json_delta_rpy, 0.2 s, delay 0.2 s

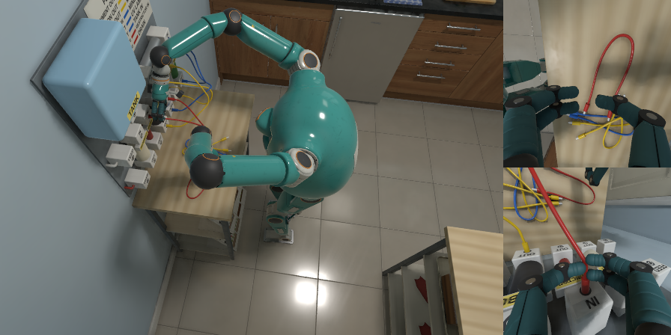R 546 69 1144, 9 47 -88, -11 88 46, 0, tips 0 -10 131, 12 6 131, -12 6 131. L 358 154 961, -2 1 -100, 100 1 -2, 21, tips 0 19 130, 12 -19 130, -12 -18 130. Base. Camera 94 749 2109, 7 -48 -88, -99 -15 0

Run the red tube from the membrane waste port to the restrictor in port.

{"right": {"grip": 0.17, "thumb": {"thumb_x": 0.0, "thumb_y": -1.8, "thumb_z": -0.1}, "index": {"index_x": 0.0, "index_y": 2.2, "index_z": 0.0}, "middle": {"middle_x": 0.0, "middle_y": 2.4, "middle_z": -0.2}}}
